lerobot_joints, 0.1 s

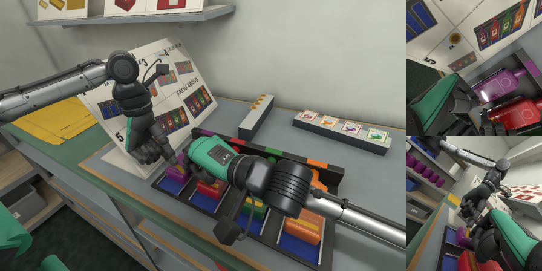R joints 76 17 -83 110 38 -23 31, 378 255 75, 13 63 -77, 16 75 64, 0, tips 21 44 80, 18 48 125, 6 44 75, -10 40 67, -22 39 60. L joints 96 91 -76 125 101 -97 129, 376 302 82, 0 -67 -74, 9 -74 67, 0, tips 15 -41 125, 17 -52 126, 7 -43 69, -10 -41 61, -21 -40 55. Torso joints 200. Base. Head 31 29. Camera 156 48 391, 65 46 -61, 51 -85 -9
{"right_j1.pos": 75.6, "right_j2.pos": 16.5, "right_j3.pos": -83.0, "right_j4.pos": 109.5, "right_j5.pos": 37.7, "right_j6.pos": -23.4, "right_j7.pos": 30.6, "right_grip.pos": 0, "right_thumb_x.pos": 20.7, "right_thumb_y.pos": 44.1, "right_thumb_z.pos": 80.5, "right_index_x.pos": 17.7, "right_index_y.pos": 47.7, "right_index_z.pos": 124.5, "right_middle_x.pos": 6.2, "right_middle_y.pos": 43.7, "right_middle_z.pos": 74.6, "right_ring_x.pos": -9.6, "right_ring_y.pos": 40.2, "right_ring_z.pos": 66.5, "right_little_x.pos": -22.2, "right_little_y.pos": 38.8, "right_little_z.pos": 59.5, "left_j1.pos": 95.8, "left_j2.pos": 90.7, "left_j3.pos": -75.9, "left_j4.pos": 124.9, "left_j5.pos": 101.5, "left_j6.pos": -97.4, "left_j7.pos": 129.2, "left_grip.pos": 0, "left_thumb_x.pos": 15.1, "left_thumb_y.pos": -41.0, "left_thumb_z.pos": 125.4, "left_index_x.pos": 16.5, "left_index_y.pos": -51.9, "left_index_z.pos": 125.6, "left_middle_x.pos": 6.6, "left_middle_y.pos": -43.3, "left_middle_z.pos": 68.7, "left_ring_x.pos": -9.7, "left_ring_y.pos": -41.3, "left_ring_z.pos": 61.1, "left_little_x.pos": -21.0, "left_little_y.pos": -40.1, "left_little_z.pos": 55.3, "t1.pos": 200.4, "forward.pos": 0.0, "left.pos": 0.0, "turn_left.pos": 0.0, "pan.pos": 31.5, "tilt.pos": 28.7}

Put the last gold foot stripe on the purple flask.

{"right_j1.pos": 75.6, "right_j2.pos": 16.5, "right_j3.pos": -83.0, "right_j4.pos": 109.5, "right_j5.pos": 37.7, "right_j6.pos": -23.4, "right_j7.pos": 30.6, "right_grip.pos": 0, "right_thumb_x.pos": 21.2, "right_thumb_y.pos": 44.9, "right_thumb_z.pos": 80.9, "right_index_x.pos": 17.4, "right_index_y.pos": 48.4, "right_index_z.pos": 124.7, "right_middle_x.pos": 6.0, "right_middle_y.pos": 43.1, "right_middle_z.pos": 74.6, "right_ring_x.pos": -9.6, "right_ring_y.pos": 40.0, "right_ring_z.pos": 67.3, "right_little_x.pos": -22.1, "right_little_y.pos": 38.9, "right_little_z.pos": 59.6, "left_j1.pos": 95.4, "left_j2.pos": 91.1, "left_j3.pos": -76.2, "left_j4.pos": 124.8, "left_j5.pos": 101.2, "left_j6.pos": -96.9, "left_j7.pos": 128.7, "left_grip.pos": 0, "left_thumb_x.pos": 17.2, "left_thumb_y.pos": -49.7, "left_thumb_z.pos": 123.1, "left_index_x.pos": 16.7, "left_index_y.pos": -50.3, "left_index_z.pos": 124.5, "left_middle_x.pos": 6.6, "left_middle_y.pos": -43.2, "left_middle_z.pos": 68.8, "left_ring_x.pos": -9.8, "left_ring_y.pos": -41.4, "left_ring_z.pos": 60.2, "left_little_x.pos": -21.1, "left_little_y.pos": -40.1, "left_little_z.pos": 55.0, "t1.pos": 200.4, "forward.pos": 0.0, "left.pos": 0.0, "turn_left.pos": 0.0, "pan.pos": 31.5, "tilt.pos": 28.7}
